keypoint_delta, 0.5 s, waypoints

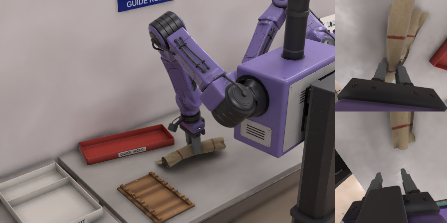R 261 918 1600, 0 100 -1, -51 1 86, 54. L 77 957 1544, 9 99 6, -51 0 86, 27. Base. Camera 1815, -1 46 89, 100 2 0

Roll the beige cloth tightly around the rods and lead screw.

R500500500 L448491502507500496498500506 B500500500
